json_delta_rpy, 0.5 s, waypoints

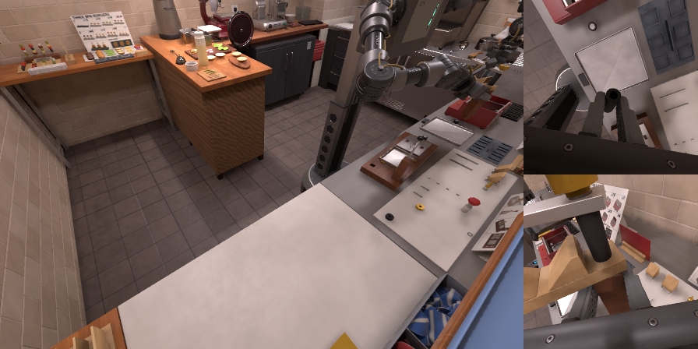R 509 -76 1197, 40 82 -40, 90 -44 0, 32. L 420 260 1172, 0 0 -100, 82 -57 0, 17. Base. Camera 705 -1255 1580, -58 40 -71, 56 83 0

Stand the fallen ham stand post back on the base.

{"right": {"position": {"x": -0.1, "y": -0.6, "z": 1.5}, "rotation": {"roll": -0.3, "pitch": 0.3, "yaw": 0.0}, "grip": 0.20}, "left": {"position": {"x": -0.2, "y": -0.3, "z": 0.7}, "grip": 0.00}, "base": {"forward": 0.0, "left": 0.0, "turn_left": -2.0}}
